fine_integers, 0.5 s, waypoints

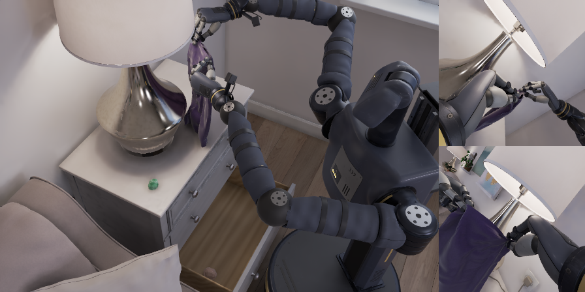R 402 -568 1100, 61 8 -79, 78 9 62, 0, tips 18 42 124, 25 52 126, 6 46 124, -10 43 56, -22 42 51. L 401 -435 1109, -41 -91 -4, -91 41 -7, 0, tips 14 -41 126, 25 -48 125, 6 -51 127, -10 -43 56, -22 -42 51. Camera 692 661 2007, -19 -63 -75, -96 28 1
40234,-56819,109973,17382,19589,6795,0,1751,4227,12358,2536,5189,12617,556,4582,12380,-987,4302,5589,-2195,4195,5103,40136,-43545,110893,8689,-14575,9351,0,1391,-4050,12586,2517,-4780,12492,622,-5073,12697,-1007,-4265,5562,-2192,-4177,5095

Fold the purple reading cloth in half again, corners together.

37072,-56927,106973,18151,20429,5638,79,1965,7209,10775,1788,3282,11755,456,3373,11605,-999,4313,5552,-2161,4199,5112,36975,-43653,107893,8703,-14966,9068,0,1979,-8043,10633,1773,-3124,11635,400,-3000,11409,-1061,-4215,5570,-2115,-4070,5227
